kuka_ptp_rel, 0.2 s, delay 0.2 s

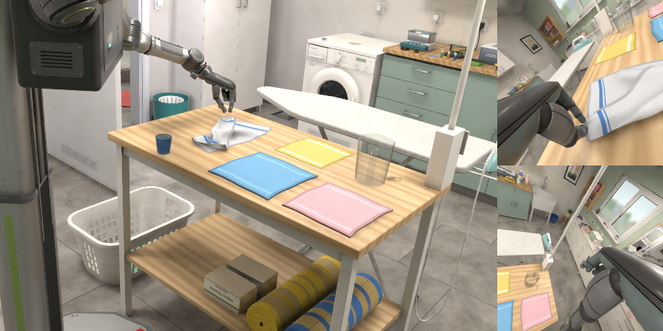R joints 118 4 40 12 -116 29, 708 70 1697, 0 0 -100, 100 0 0, 114, tips 18 -13 147, 25 124 148, 5 125 149, -15 125 145, -33 123 122. L joints -4 59 56 114 -39 -69, 473 788 907, 20 -2 -98, -97 11 -20, 0, tips 17 -45 147, 20 -67 150, 8 -52 79, -12 -48 71, -25 -48 64. Torso joints 928. Camera 369 -1371 1618, 9 91 -41, 100 -7 7

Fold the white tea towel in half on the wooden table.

L: PTP_REL {A1 0.49, A2 -0.10, A3 0.96, A4 -3.98, A5 -0.20, A6 4.38}
L: GRIP(25.3)
L: SET_middle({middle_x 0.0, middle_y 0.1, middle_z 2.5})
L: SET_ring({ring_x 0.1, ring_y 0.1, ring_z 1.2})
L: SET_little({little_x 0.4, little_y 1.0, little_z 1.8})
